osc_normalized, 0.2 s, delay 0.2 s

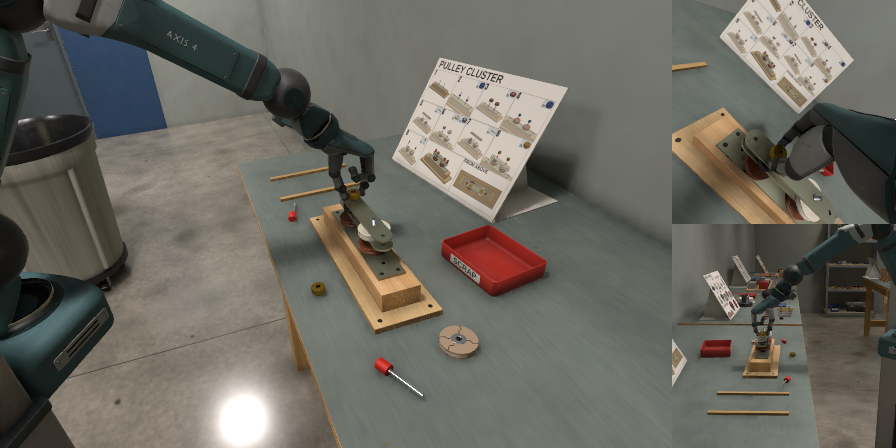R 411 -458 129, 0 0 -100, 59 -81 0, 10, tips 14 29 124, 15 64 126, 7 45 70. Base. Camera -323 -593 505, 84 20 -51, 19 -98 -7

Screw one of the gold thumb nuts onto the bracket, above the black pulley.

[0.000, 0.000, 0.000, 0.000, 0.000, 0.000, 0.65, -0.034, -0.001, 0.000, 0.038, -0.002, 0.000, 0.000, 0.000, 0.000, 0.000, 0.000, 0.000]
